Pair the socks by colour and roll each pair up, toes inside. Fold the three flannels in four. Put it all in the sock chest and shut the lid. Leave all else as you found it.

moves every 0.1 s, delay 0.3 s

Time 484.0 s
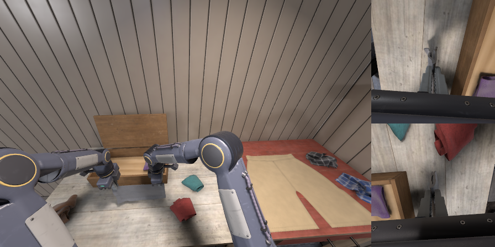C533 R467660342500600500507500400005e524560307 L410660337500600500492500600004e418548279

hold
hold
hold
hold
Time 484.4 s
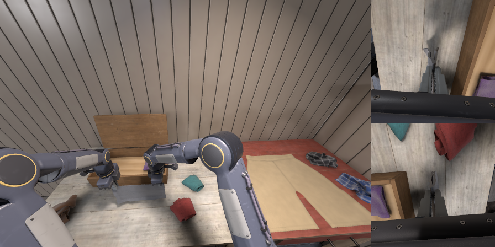C533 R467660342500600500507500400005e524560307 L410660337500600500492500600004e418548279

hold
hold
R501500505 L500499506
R500500512 L500500513
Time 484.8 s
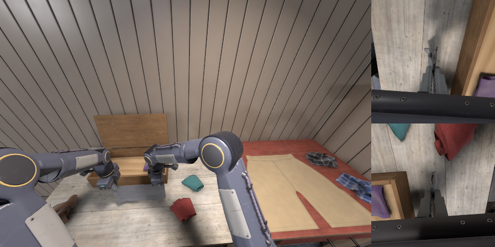C533 R467660342500600500507500400005e524560307 L410660337500600500492500600004e418548279

R500502518 L501502519500501501500
R500503520 L501504521
R501505518 L501506519
R501507513501500500500 L500508513501500500500
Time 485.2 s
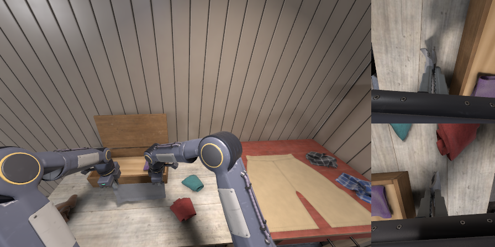C533 R466660344500600500507500400005e523561309 L410660340500600500492500600004e418550281

R501510506503500500500 L500510505503500500500
R501514500504500500500 L501513500504500500500
R501515494505500501500 L502515495505501501500
R501515491505500501500 L502515492505501501500
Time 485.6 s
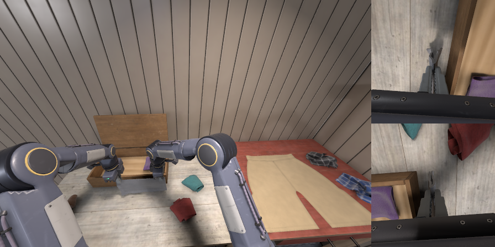C533 R466663351500600500507500400005e522565312 L409663347500600500493500600004e418553288

R502511487505500501500 L501511487505500501500
R502508484505500500500 L501508483505500500500
R502506481505500500500 L502507480505500500500
R503507479504500500500 L502507479505500500500
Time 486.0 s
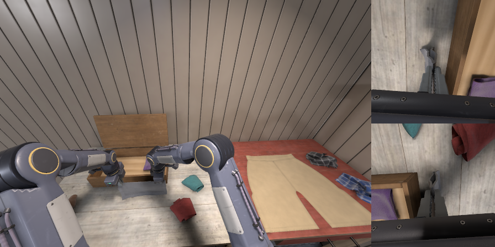C533 R466669350500600506507506400005e520565311 L410669347499600506493494600004e417554288

R503508481504500501500 L502507481504500501500
R502509483504500501500 L502508483504500501500
R502510483504500500500 L503510483504500500500
R502510483504500500500 L502510483504500500500
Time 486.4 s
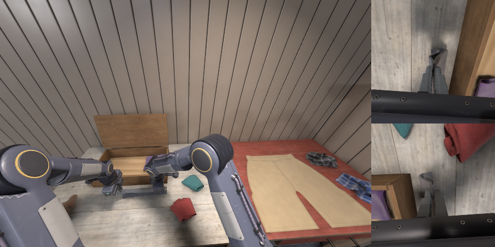C533 R467673343499599513507513401005e518562306 L410673339499599513493487599004e416552284

R502510483504500500500 L502510483504500501500
R503510483504500500500 L502510484504500501500
R503511484504500500500 L502511484504500500500
R502511484504500501500 L502511484504500500500
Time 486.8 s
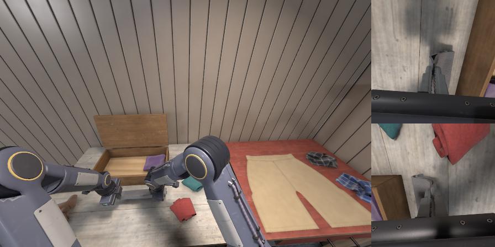C533 R467677336499598519507519402005e513560301 L411677332499598519493481598004e415551282

R502511484504500501500 L501511484504500501500
R502511484504500500500 L502511484504500501500
R502512484504500500500 L502511484504500500500
R502512485504500500500 L501511484504500500500
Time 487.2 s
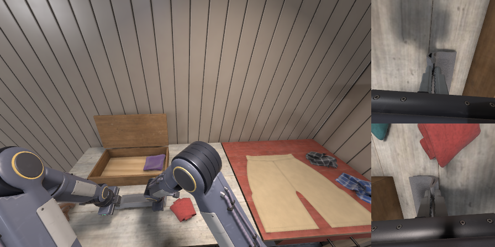C533 R468682330498597524507524403005e506559294 L411682326498597524493476597004e415552283

R502512484504500500500 L502512484504500500500
R502512484503500500500 L502512484504500501500e494511510
R502511484503500500500 L502511484504500501500
R502511484504500500500 L502510484504500501500
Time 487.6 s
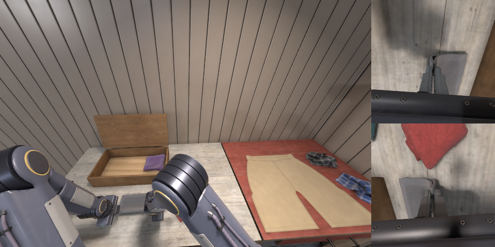C533 R468687323498595530507530405005e497561285 L411687319498595530493470595004e414554287

R502509485504500501500 L502509485503500500500
R502508486 L501508487503500500500
R502505490502500500500 L501506490
R502503493 L502503493
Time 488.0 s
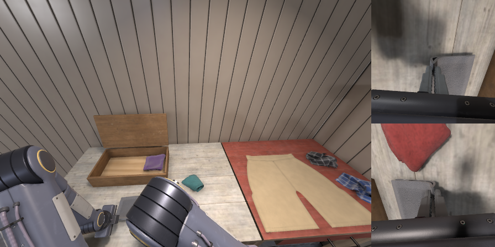C533 R469692317498594535507535406005e488565273 L412692313497594535494465593004e411559291

R502502495 L502501496501500500500
L501500498
hold
hold
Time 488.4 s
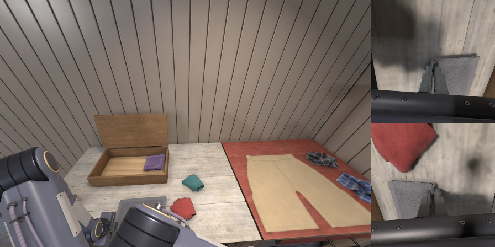C533 R469695313497593538507538408005e484568264 L412695309497593537494463593004e408563294

hold
R500498499500500500520 L501498499500500500520
R500496499500500500521 L501497499500500500521
R501495499499500500500 L501495498499500500500
R502494498497500500523 L501494497497500500522
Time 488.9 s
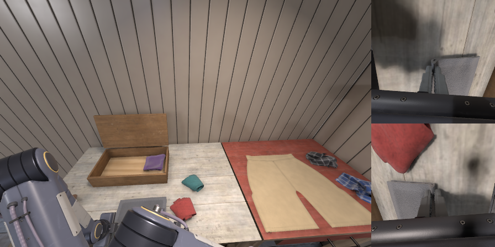C533 R469695312497593537507538408005e483568264 L412695308497593538494462592004e408563294

R502491497495500500500 L502491497495499500500
R501487497493501500512 L502487498493498500500
R501482500491502500500 L502482499492497499500
R502480502490502500500 L502480501492495498505
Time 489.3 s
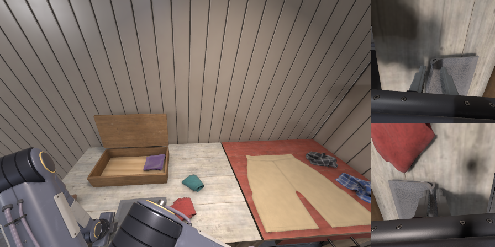C533 R469693312498593536507536407019e486566267 L412694308498593536493464593028e409561292

R504478505490504500500 L502481502493493498500
R505479505492505501503 L503484504494490498500
R509481506494507501500 L505486505495487497500
R513482506495509501500 L507488506496484497500
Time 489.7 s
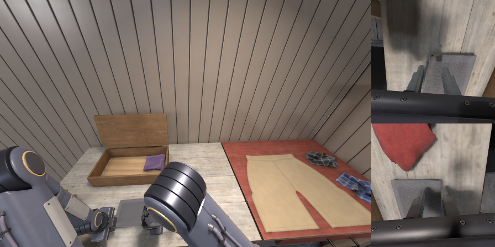C533 R469687312498597524505524403031e499558282 L413687308498597525488475596033e414552284

R518483507496510501500 L509491507497483498500
R522483508497510501503 L511492508497483498504
R526484508497510500500 L512492508497483497500
R528485507496510500500 L513492508497482497505
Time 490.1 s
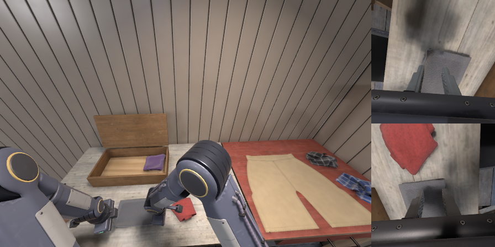C533 R473679315499599514495514401034e512554291 L414681310498598517470483594033e420548279

R528486507496510501500 L513493508497482498500
R529486507497510501503 L514494509497483498506
R529487506497510501500 L514495508497483497500
R528488505497509501500 L513496508498483497500
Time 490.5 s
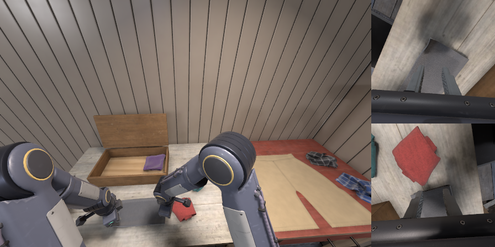C533 R483672318500600509481509402037e524550293 L419678313498599512447488584034e427546281

R527489506498509500500 L512496507498483498500
R527489505498510500500 L512496507498482499500
R526490505499510500500 L511496506499482499500
R526490505499510500503 L511497506499483499503
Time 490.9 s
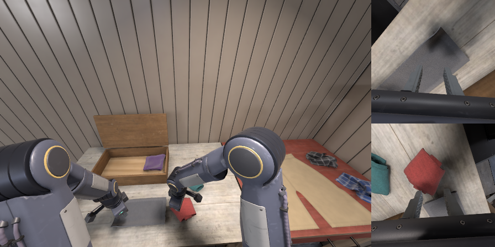C533 R494667321499600504467504406040e536546293 L424676317499600508427494568040e433545283

R526490505499510500500 L511497506499483499500e520501507
R527491504499510500500 L512497506499483500504e521501507
R527492504500510500500 L512497506499483500500e519502505
R527492504500509500500 L511497506499483499505
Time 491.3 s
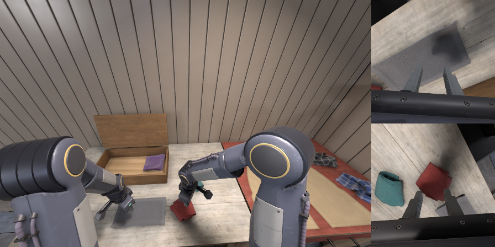C533 R505662324499600502453502412040e545544291 L429675320499600505411497546040e440545285

R527492504499509499500 L511498506499482499500
R529493503499510499500 L511498506499482499500
R526495503500509500500 L511499505498485499500
R523495502500508500500 L509499503499487499500
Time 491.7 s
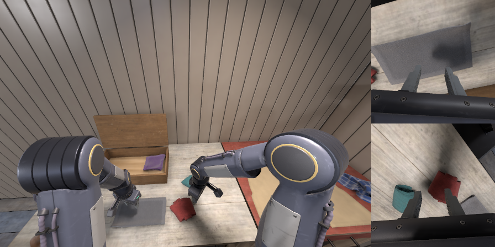C533 R516659326499600502441501419043e553542287 L433674323499600503403498523045e448546287

R517496501499506500500 L507499502499490500500
R512497500499504500500 L505499501500492500500
hold
R502499500
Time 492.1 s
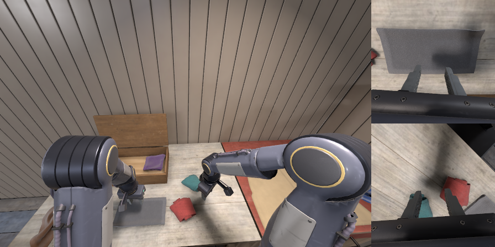C533 R527656328500600501431500428043e559541283 L438674326499600500400499499045e453547289

hold
hold
hold
hold
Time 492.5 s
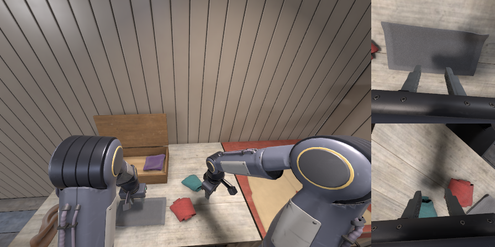C533 R531656328499600500428499430043e561541282 L439673326499600500400499492045e455547289

R499499499
R498499499 L499500499
hold
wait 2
L500507498
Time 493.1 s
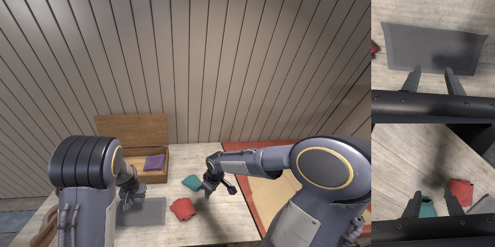C533 R530656328500600500428499430043e561541282 L439674326499600500400499492045e455547289

L500515497
L500525496
L500530495500500499500
L500531495
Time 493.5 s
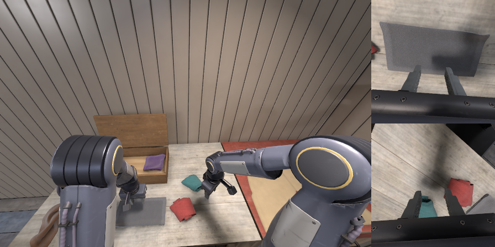C533 R530656328500600500428499430043e560541282 L439676326499600500400499492045e455548290

L499527495
L500522496
L500518497
L500513499
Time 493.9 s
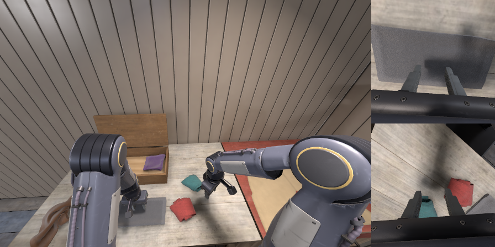C533 R530656328500600500428499430043e561541282 L439688324500600500400500492045e452555300

L500509499
L501506499
L500503499
hold
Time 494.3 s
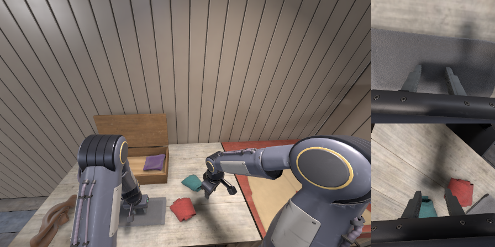C533 R530656328500600500428499430043e561541282 L439695324500600500400500492045e448560306

hold
hold
L500501499
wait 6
L500501499500500500493
hold
hold
L500501499500500500504
hold
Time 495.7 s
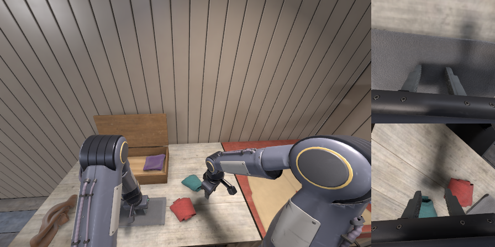C533 R530656328500600500428499430043e560541282 L439697324500600500400500492045e447562308

hold
L500501499500500500492
hold
hold
hold
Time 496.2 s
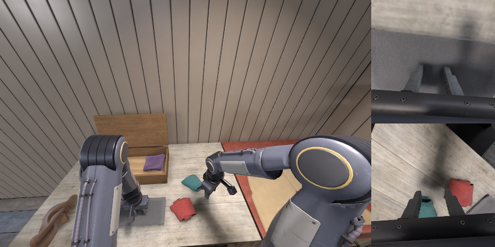C533 R530656328500600500428499430043e560541282 L439697324500600500400500492038e447562308

hold
hold
L500501499500500500490
hold
hold
